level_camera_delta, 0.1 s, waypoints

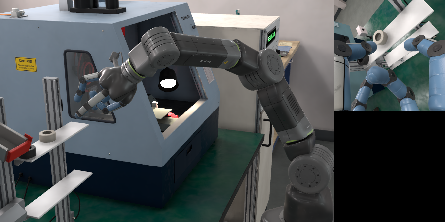R -200 361 1101, -73 65 21, 61 75 -24, 0, tips 0 -37 147, 41 0 147, 0 -22 101, -41 0 147. Camera 849, 0 32 95, 100 1 0

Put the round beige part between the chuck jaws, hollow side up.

R480491503508489510501t500500500i500500500m500501495r500500500
